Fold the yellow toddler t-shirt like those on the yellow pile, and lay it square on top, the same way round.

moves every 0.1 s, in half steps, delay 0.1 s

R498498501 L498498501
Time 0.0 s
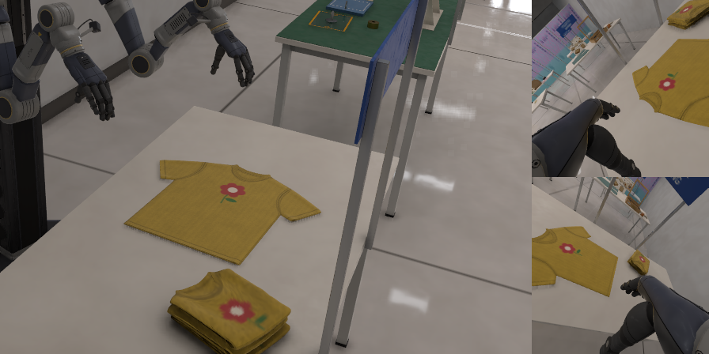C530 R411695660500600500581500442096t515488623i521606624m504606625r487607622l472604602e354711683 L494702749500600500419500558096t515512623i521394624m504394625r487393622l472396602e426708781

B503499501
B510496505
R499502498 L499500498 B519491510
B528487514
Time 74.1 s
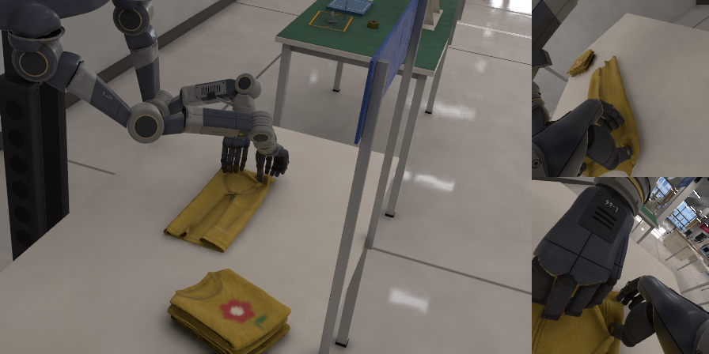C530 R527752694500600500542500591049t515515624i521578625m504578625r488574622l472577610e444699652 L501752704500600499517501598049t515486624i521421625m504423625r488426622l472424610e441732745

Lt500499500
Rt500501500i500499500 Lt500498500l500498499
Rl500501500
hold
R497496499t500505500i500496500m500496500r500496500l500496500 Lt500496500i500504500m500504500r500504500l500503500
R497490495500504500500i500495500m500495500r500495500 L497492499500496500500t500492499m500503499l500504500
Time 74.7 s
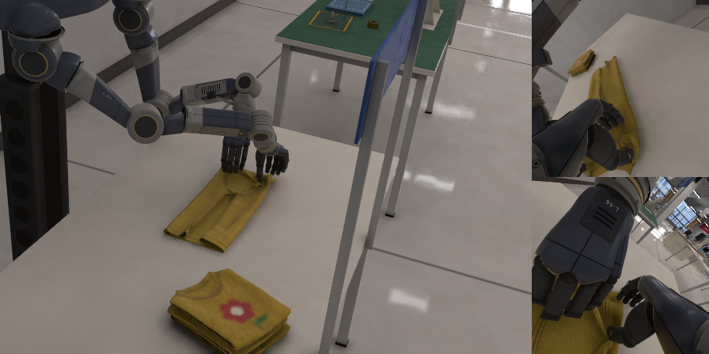C530 R527752694500600500542500591048t515515624i521578625m504579625r487579621l473581609e444699652 L501752705500600499517500598048t515485624i521422625m504421626r487421622l472419609e442732745

R498480492500506500500t500505500l500496500 L497486499500494500500t500497500m500504500
R498476487500508500500t500504500i500496500m500495500r500496500l500496500 L497482499500492500500t500492499i500505499m500503499
R497474484500510500500t500504500i500497500r500496500l500496500 L497480499500490500500t501484497i500509498m500505499
R494472478500510500500t500507499i500497500m500499500r500494500l500494500 L497480499500488500500t500501500i500499500m501500500
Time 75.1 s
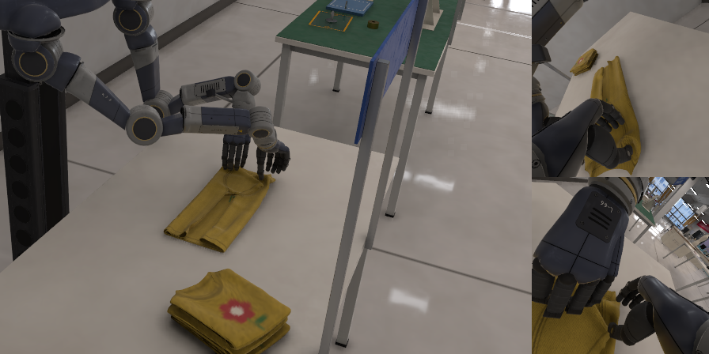C530 R527748692500600500547500588037t515521624i521572625m504573625r487574621l472575609e443701649 L501749705500600499512501599036t515478624i521427625m504426625r487425622l472423609e441732745

R492472475500512500500t500502500m500499500r500498500l500499500 L497480499500486500500i500497501m500499501
R488476470500518500500t500507499i500496500m500498500 L499480498500486500500t499511502
R483480464500522500500t500498500i500501500m500501500 L499482498500484500500i500498500
R475482452500526500500i500501500m500499500 L501486497502478499500
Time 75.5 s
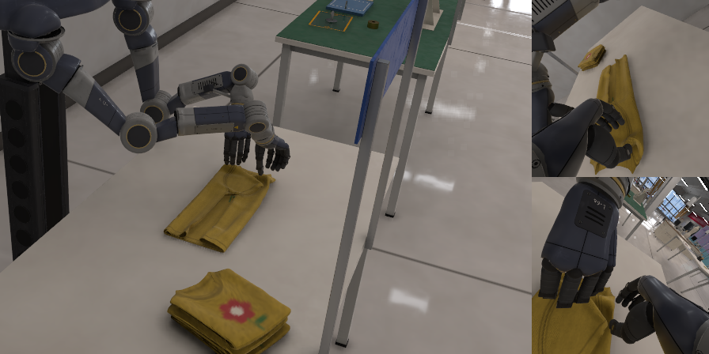C530 R526743686500600500557500582028t515526624i521569625m504570625r487570621l472573609e439707645 L501745705500600499502501600039t515480624i521426626m504426626r487425622l472423609e441732745

R465482437500532500500 L504490494502472499500
R456482423500534500500m500499500 L506490490500470500500
R449484413501536502500 L511488486500468500500
R443488410501538502500 L514490482499466498500
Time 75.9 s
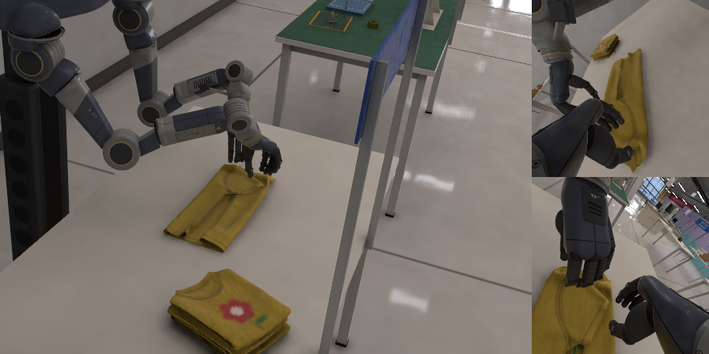C530 R517739672501600500575499566032t515523624i521571625m504570625r487571621l472573609e428717639 L502743703500600500480500598040t515481625i521425625m504426626r487425622l472423609e439733744

R441492411498538501500 L517492481499466498500
R444494416498538501500 L517494481500466500500
R449498422499538503500 L519496480500466500500
R453500430499538503500 L517498481499468498500
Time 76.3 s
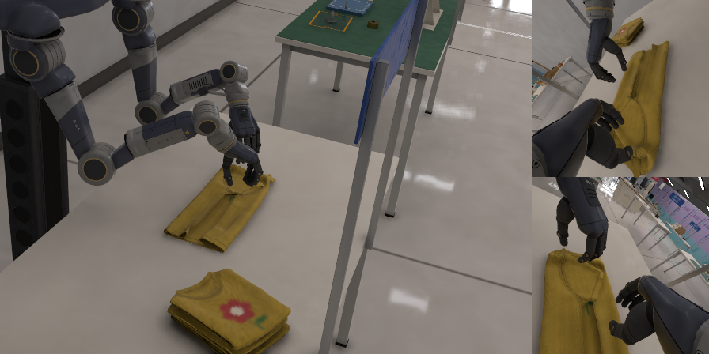C530 R505737653501600500591499540032t515523624i521571625m504570625r487571621l472573609e414726636 L506741699500600500455500589040t515481625i521425625m504426626r487425622l472423609e438733743

R454502438500538500500 L517498481499468498500
R454506442500536500500 L517500481500468500500
R454510447499536503500 L517502481500468500500
R454510451499534503500 L518504482502470499500
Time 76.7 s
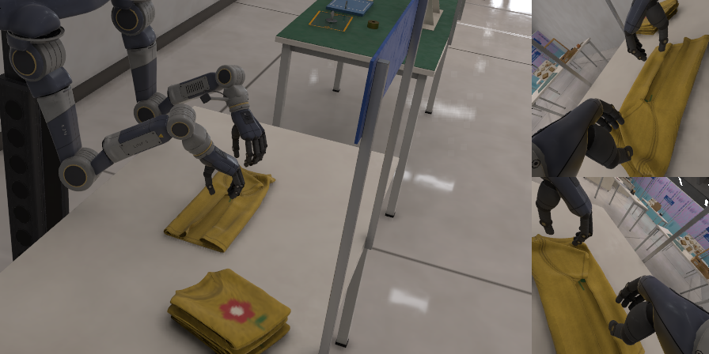C530 R495738640501600501599499513032t515523624i521571625m504570625r487571621l472573609e404730638 L511741694500600500434500576040t515481625i521425625m504426626r487425622l472423609e438733742

R457510456498532501500 L516504483501472497500
R459512462498530501500 L516506483499472498500
R464514466500530500500 L516506483500474500500
R466514470500528500500 L516506483500476500500
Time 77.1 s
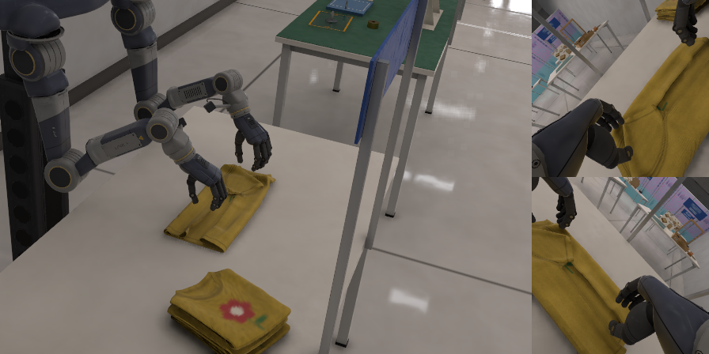C530 R485741630500600500599500488032t515523624i521571625m504570625r487571621l472573609e395733641 L515743690500600500419500559040t515481625i521425625m504426626r487425622l472423609e439732740

R467514474500526500500 L515506484500478500500
R472514478500522500500 L511506486499480498500
R474512484498520501500 L511506486499484498500
R478510486498516501500 L511506490500486500500
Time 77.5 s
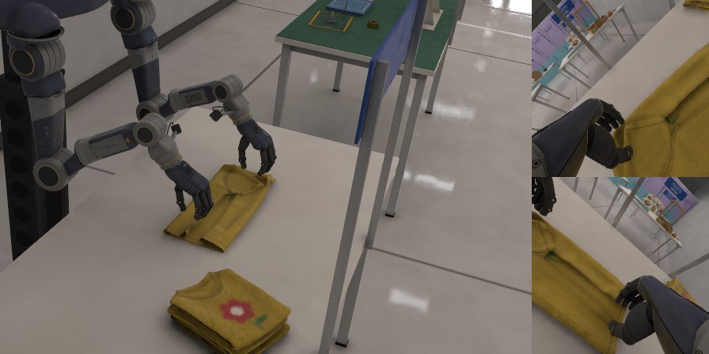C530 R479744625500600500595500469032t515523624i521571625m504570625r487571621l472573609e388734644 L518744687501600500411500545040t515481625i521425625m504426626r487425622l472423609e441732738

R481510489500514500500 L507504492500488500500
L503502496
R496500500 L500500500500498500500
hold
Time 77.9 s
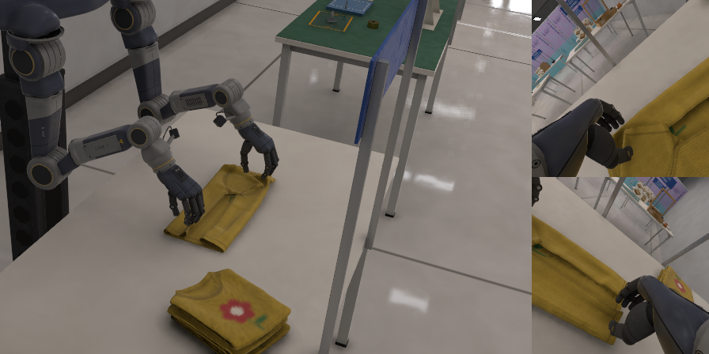C530 R476746623500600500592500461032t515523624i521571625m504570625r487571621l472573609e386734645 L520745685500600500408500539040t515481625i521425625m504426626r487425622l472423609e442731737

R498500501
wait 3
R501500502
L499500503
hold
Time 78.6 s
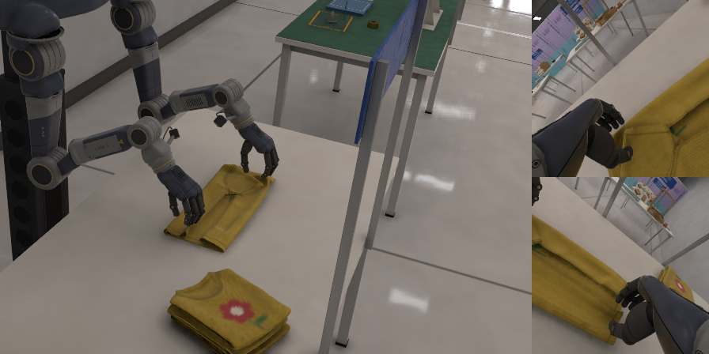C530 R476746623500600500592500461032t515523624i521571625m504570625r487571621l472573609e386734645 L520745685500600500408500539040t515481625i521425625m504426626r487425622l472423609e442731737

hold
hold
R498506501 L496504500
R497512499 L492512502
R497518499 L490520503
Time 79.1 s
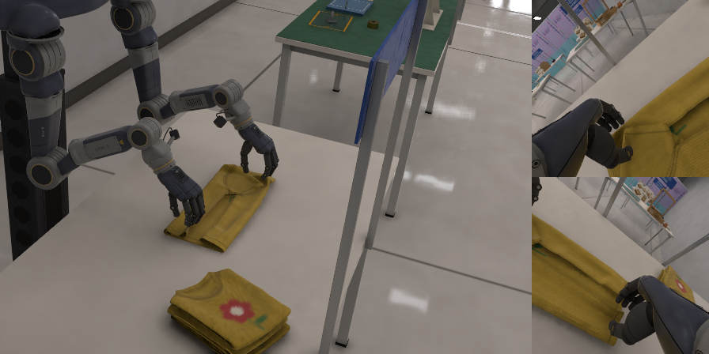C530 R476748623500600500592500461032t515523624i521571625m504570625r487571621l472573609e385734645 L519747685500600500408500539040t515481625i521425625m504426626r487425622l472423609e441732738

R497524499 L489524501
R497526499 L489524501
R499524498 L489524501
R499520498 L490520503
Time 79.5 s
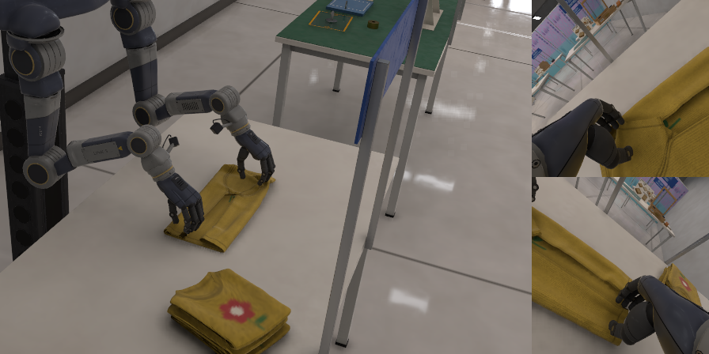C530 R476753622500600500592500461032t515523624i521571625m504570625r487571621l472573609e383735646 L517752686500600500408500539040t515481625i521425625m504426626r487425622l472423609e437733739

R497514499 L492516502
R498508501t500502500i500499500r500495500l500494500 L495508503
Rt500507499i500497499m500498499
Rt501509498i500495499
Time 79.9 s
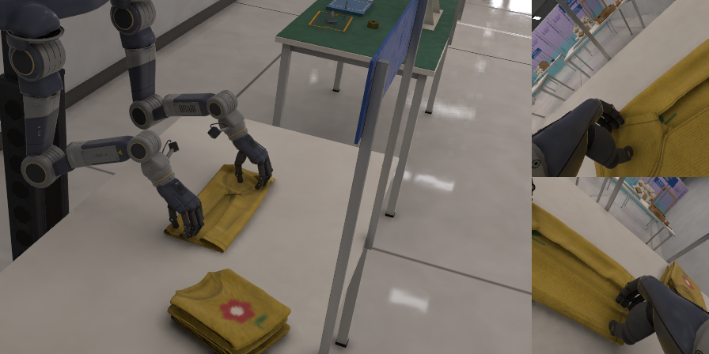C530 R476756622500600500592500461030t515525624i521570625m504570625r487567621l472569609e382735647 L516755686500600500408500539040t515481625i521425625m504426626r487425622l472423609e435733740

Rm500497500r500498500
Rt500502500i500498500m500499500r500498500l500499500
Rt500498501i500501501l500499500
Rt500499501i500500501m500499500r500498500l500498500 Lt500495500i500503500m500505500r500505500l500504500
Rt501510498i500494499m500496500 Lt500494500i500510500m500506500l500505500
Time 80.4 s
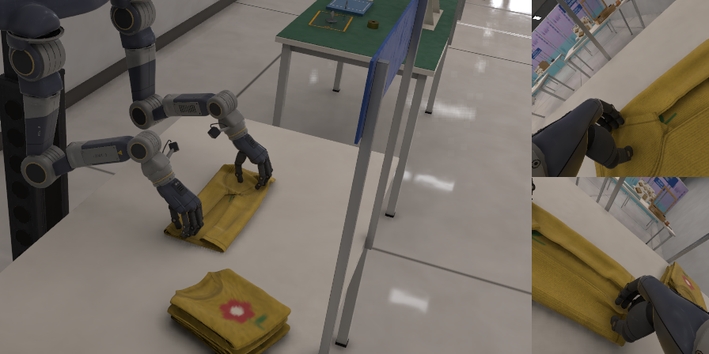C530 R476756622500600500592500461022t516530623i521567625m504568624r487564621l472567609e382735647 L516755686500600500408500539040t515481625i521425625m504426626r487425622l472423609e435733740

Rt502522492i499487496m500493498r500498500l500498500 Lt500494500r500505500l500505500
Rt502525490i499485495m500491497r500498500l500498500 Lt500495500i500504500m500506500r500505500l500505500
Rt502519492i500489496m500492498r500497500l500497500 Lt500495500i500503500r500505500l500505500
Rt501512495r500497500l500497500 Lt500495499i500503500m500502499r500508500l500508500
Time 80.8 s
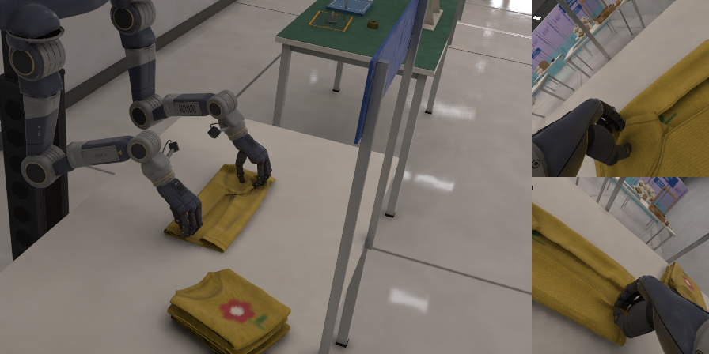C530 R476756622500600500592500461000t516545619i520558623m504560622r487562621l472564609e382735647 L516755686500600500408500539026t515474625i521434625m504433626r487432622l472430609e435733740

Rt501511496i500491498r500497500l500497500 Lt501483495i500510498m500504498r500507500l500508500
Rt500508497i499492498m500498500r500497500l500497500 Lt503474491i499515496m500507497r500506500
Rt500503500i499493499r500497500l500497500 Lt502482494i500510497m500506499
Rt499500501i500495499m500499501r500497500l500497500 Lt501494499i500504499r500503500l500503500
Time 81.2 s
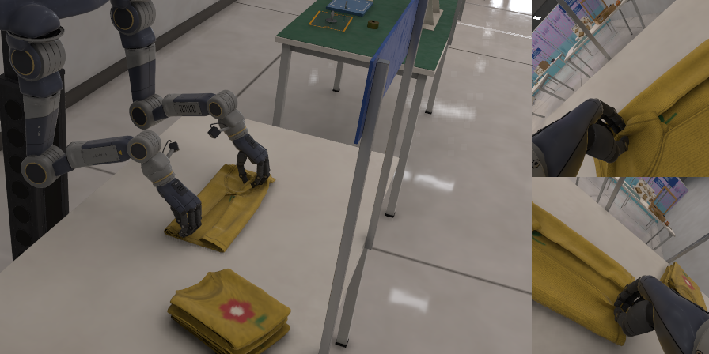C530 R476756622500600500592500461000t517546620i521559624m504558623r487559621l472560609e382735647 L516755686500600500408500539001t516457620i521443624m504439623r487440622l472438609e435733740

Rt499497502i500497500m500500501 Lt500501501i500502500r500503500l500503500
Rt499496502r500497500l501498500 Lt500503502m500500501r500503500l500503500
Rt499495502i500499500l501498500 Lt499505502i500501500r500503500l500503500
Rm500500501 Lt500505502r500503500
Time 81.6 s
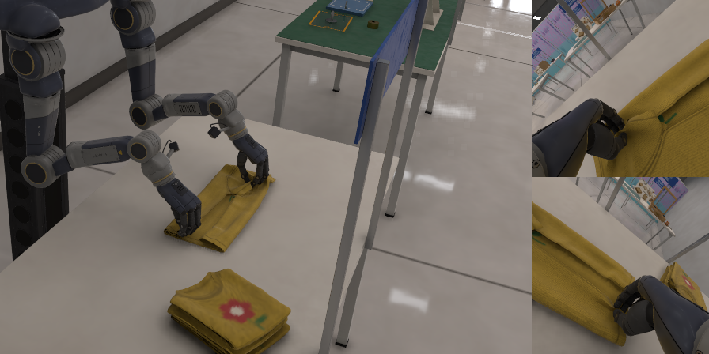C530 R476756622500600500592500461000t516542622i521557624m504558624r487555621l472558609e382735647 L516755686500600500408500539002t516459622i521443624m504441624r487443622l472441609e435733740

Rt500496502r500499500l500498500 Lt500504501l500502500
Rt500497501i500501501 Lt500504501i500499501
Rr500499500
Rr500498500l500499500
Lt500502501
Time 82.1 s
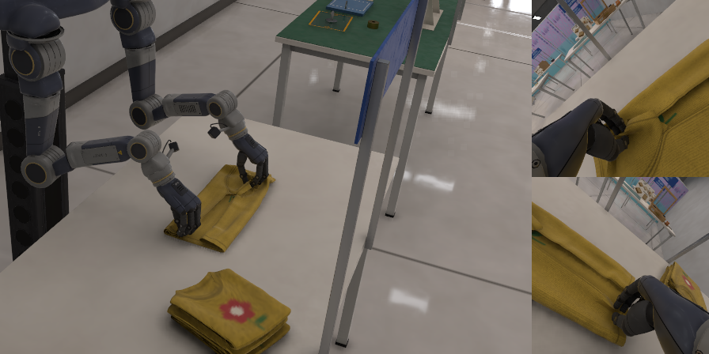C530 R476756622500600500592500461006t515537624i521558625m504558625r487553621l472555609e382735647 L516755686500600500408500539008t515465623i521443625m504441625r487446622l472444609e435733740

Ri500499500m500499500 Lt500501500r500501500l501501500
Rt501508497i500495498m500497499 Lt500492498i500504499m500502500
Rt502517494i500490497m500495498 Lt502482494i499509497m500505499
Rt503525489i499487495m500493497 Lt503475490i499513495m500507498
Ri499488495 Li499512495m500507498r500501500l500501500
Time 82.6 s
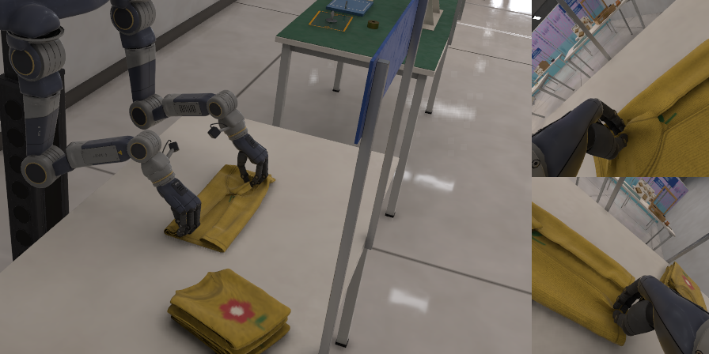C530 R476756622500600500592500461000t516543622i521556625m504554624r487552621l472555609e382735647 L516755686500600500408500539000t515458622i520445625m504445624r487447622l473445609e435733740

Ri499487495m501495498r500499500l500499500 Lt503480491i500514495r500502500l500502500
Lm501504498
Rt503520490i499486494m501495498l500498500 Lt503480491i499515494m501505498r500502500l500502500
Rr500499500 Lt503480491i498516494r500502500l500502500
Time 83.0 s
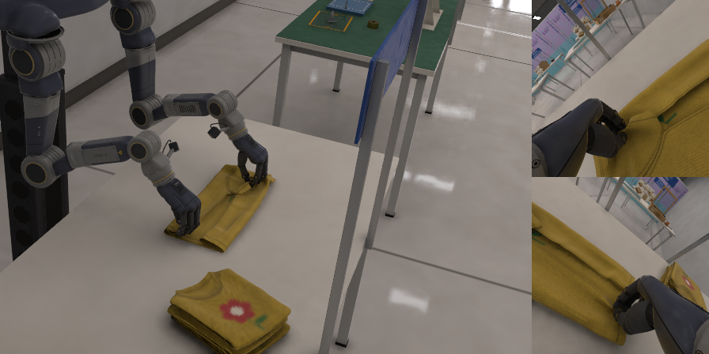C530 R476756622500600500592500461000t516544622i521556625m504554624r487551621l472553609e382735647 L516755686500600500408500539000t515456622i522444625m504446624r487449622l473447609e435733740

hold
Lm500506498
Lt503479490i497516493r500501500l500501500
hold
Li497517493m500506497r500501500l500501500
hold
R498496501 L498492501499500498500
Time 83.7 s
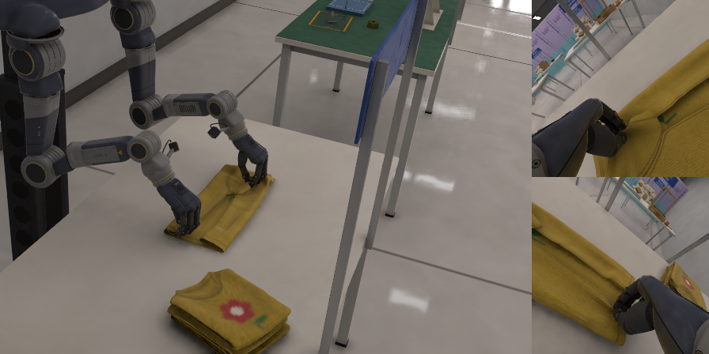C530 R476756622500600500592500461000t515544622i520556625m504554624r487551621l472553609e382735647 L516755686500600500408500539000t515456622i521445626m503447624r487451622l472449609e435733740

R498492501499500498500 L494482501500500496500
R496486500497500495500 L488470503499500494500t504478490r500501500
R494482501497500493500 L483460506497500493500
R493482503496500491500 L478456509496500491500
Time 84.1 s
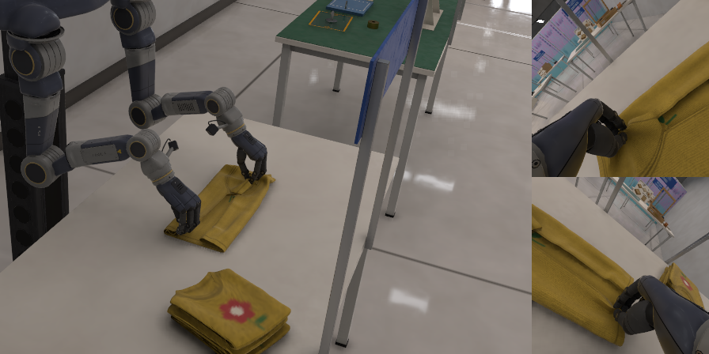C530 R476754622503600499592497461000t515544622i520556625m504554624r487551621l472553609e380735647 L515750686504600499408504539000t515456622i522445626m503447624r487451622l472449609e433734741

R489482505496500487500 L472456511496500487500m501507497l500501500
R487484506495500485500 L467458514495500485500
R485486505495500485500 L464460513494500487500
R485488505496500487500 L466468512495500489500i498518492
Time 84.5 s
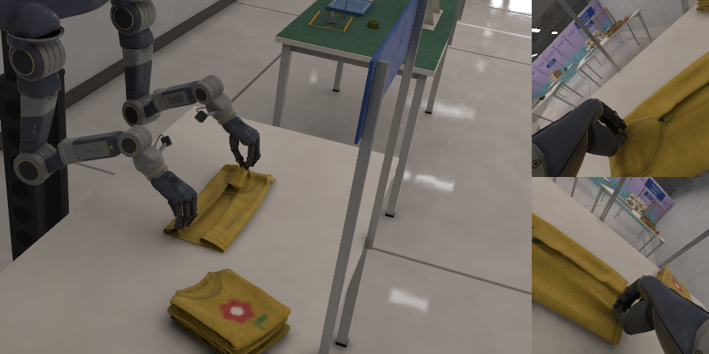C530 R474750623512599495591487462000t515544622i520556625m504553624r487551621l472553609e373734650 L509741689514599495409515538000t515456622i522445626m503447624r487452622l472450609e426734744

R487490504495500489500 L470478512496500491500
R491492504497500493500 L479486508497500495500t503478489
L491492504
hold
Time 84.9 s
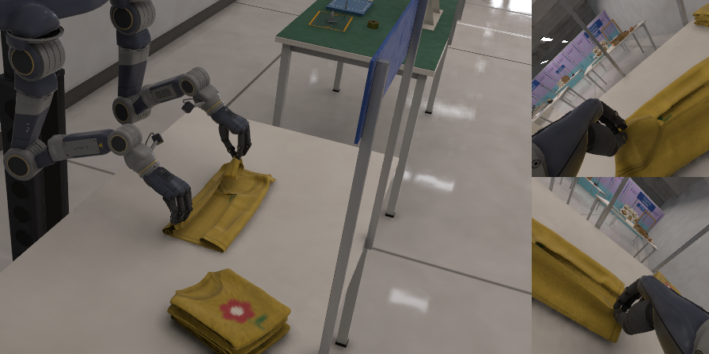C530 R472748624519598492590479462000t515544622i520556625m504553624r487551621l472552609e368733652 L504736691519598492410521538000t516456622i523445626m503447624r487452622l472450609e421735746

hold
hold
L498500501
hold
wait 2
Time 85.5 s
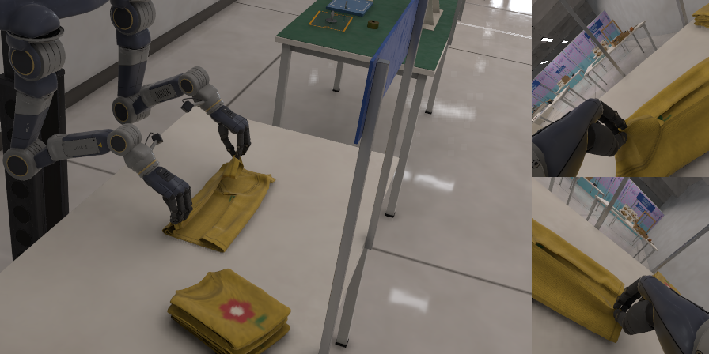C530 R472748624519598492590479462000t515544622i520556625m504553624r487551621l472552609e368734652 L504736691519598492410520538000t516456622i523445626m503447624r487452622l472450609e421735746

L498498501499500498500
hold
R498498501 L498496501
R498486501e501486502 L498488501e502486499
R498470501e501470502 L498470501e500470500
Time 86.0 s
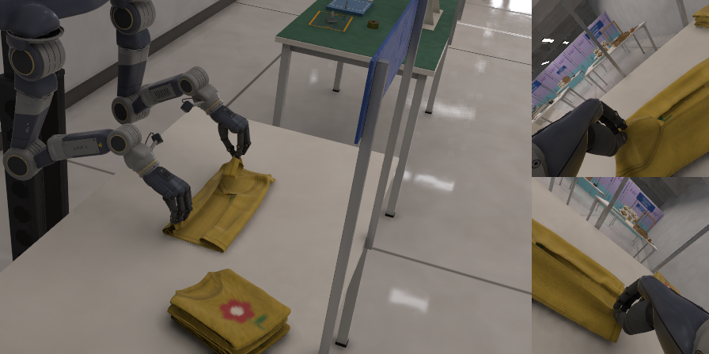C530 R472748624519598492590480462000t515544622i520556625m504553624r487551621l472552609e369733652 L504736691520598492410521538000t516456622i523445626m503447624r487452622l472450609e421734746

R498456501e502460499 L498456501e504460498
R498448501e505460497 L498448501e510460497
R498450501e505460497 L498450501e508460498
R498458501e502460499 L498458501e502460499
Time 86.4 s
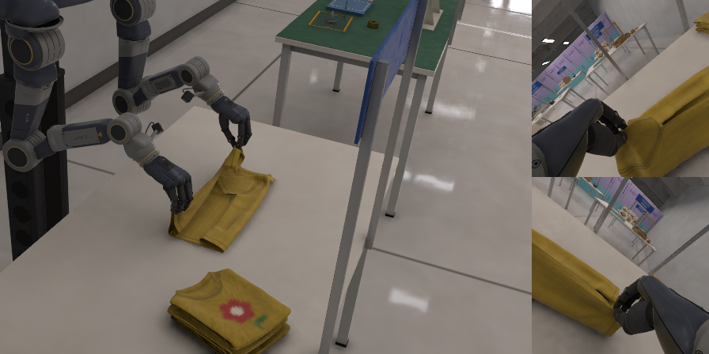C530 R472737624519598492590479462000t515544622i520556625m504553624r487551621l472552609e369724652 L504726691520598492410521538000t516456622i523445626m503447624r487452622l472450609e422725746

R498462501e498460501 L498462501e499460498
R497472499e495460503 L498472501e492460502
R497488499
R498498501 L498498501
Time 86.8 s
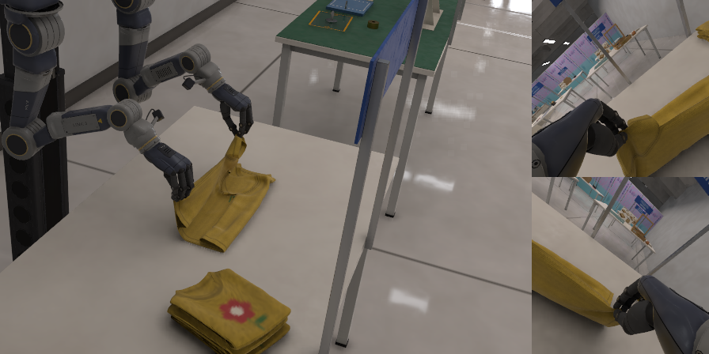C530 R472730624519598492590479462000t515544622i520556625m504553624r487551621l472552609e368716652 L504719691520598492410521538000t516456622i523445626m503447624r487452622l472450609e420717746

L498498501
hold
hold
hold
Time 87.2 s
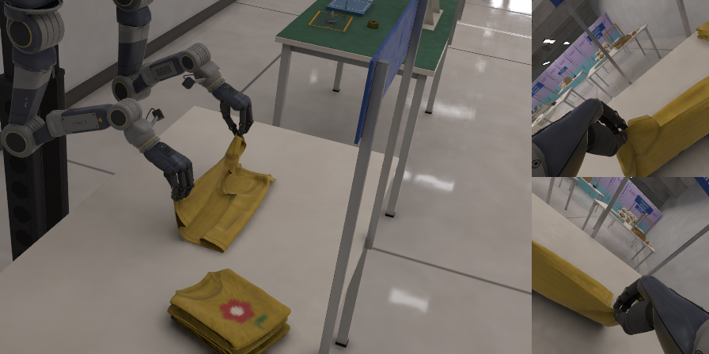C530 R472731624519598492590479462000t515544622i520556625m504553624r487551621l472552609e369716652 L504719691520598492410521538000t516456622i523445626m503447624r487452622l472450609e421718746

hold
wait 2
R498486501497500495500 L496486502498500496500
R496474500496500491500 L492472502498500492500
R494464501497500488500 L490460503497500488500
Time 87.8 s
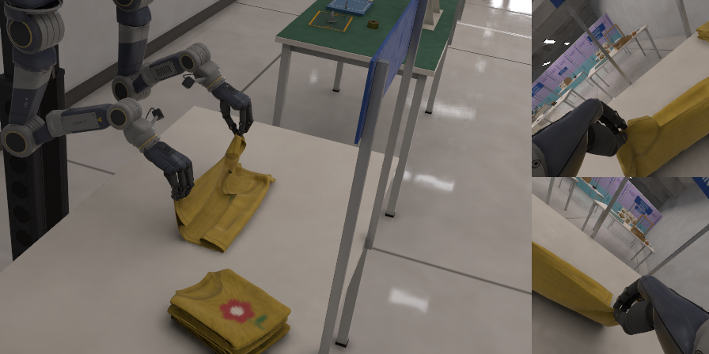C530 R473729624522597491590477463000t515544622i520556625m504553624r487551621l472552609e368716653 L504717691522597491410523538000t516456622i523445626m503447624r487452622l472450609e420718746

R495460503495500485500 L490456503495500489500
R496454502492500484500 L490450503494500487500
R496448502493500481500 L490444503494500483500
R494442501492500479500 L490440503493500481500
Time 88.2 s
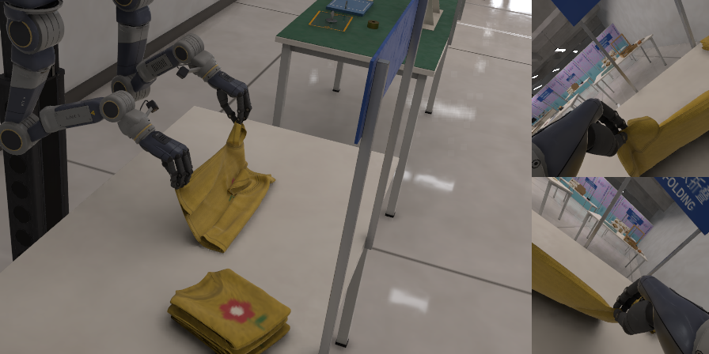C530 R472719624532594487586465464000t515544622i520556625m504553624r487551621l472552609e364715654 L503706691531594487413533536000t516456622i523445626m503447624r487452622l472450609e420718747

R494440501492500479500 L490436503493500481500
R495436503493500481500 L492430502494500483500
R496432500492500484500 L495426503494500483500
R500430500493500486500 L496424502492500484500
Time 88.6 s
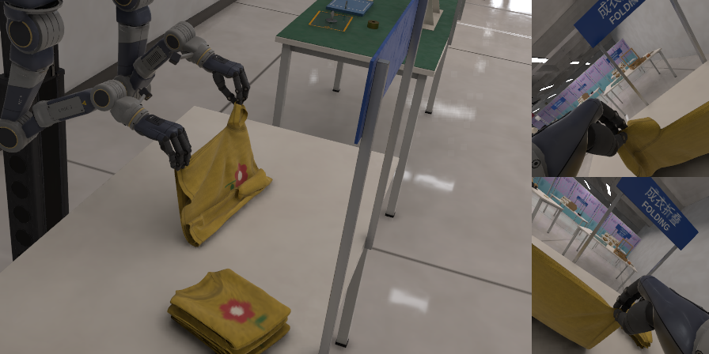C530 R472705624546587481580451466000t515544622i520556625m504553624r487551621l472552609e363715654 L502691691544588483419547534000t516456622i523445626m503447624r487452622l472450609e423718745

R501430502496500487500 L496422500492500484500
R500428500495500485500 L497422499494500483500
R499428498495500485500 L497422499495500485500
R501430497495500485500 L499422498495500485500
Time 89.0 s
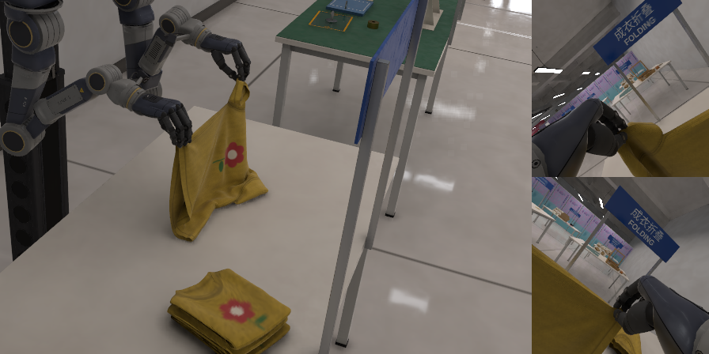C530 R473689623555580477574441469000t515544622i520556625m504553624r487551621l472552609e369717651 L502674691554581478425558531000t516456622i523445626m503447625r487452622l472450609e435716739

R504432498493500486500 L501426497495500485500e559478474
R504436498494500487500 L501430497493500486500
R503438496496500487500 L502434499493500486500
R502442495497500488500 L502438499494500487500
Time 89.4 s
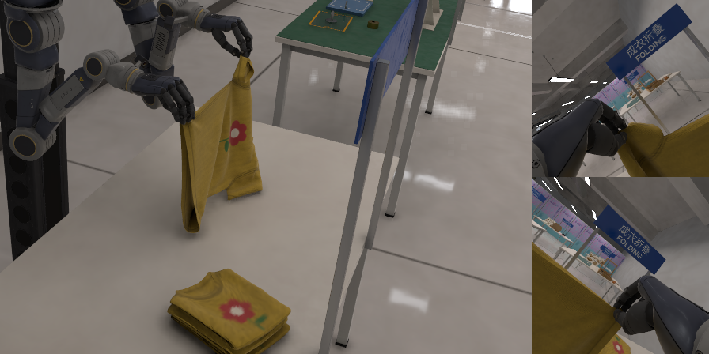C530 R474675622563573474568432472000t515544622i520556625m504553624r487551621l472552609e378717648 L503658690563574474432568528000t516456622i523445626m503447625r487452622l472450609e447711733

R504446494495500489500 L503442496497500488500
R505452496496500491500 L503448496497500488500
R504458498496500491500 L502456499496500491500
R502464499496500491500 L500462500497500493500
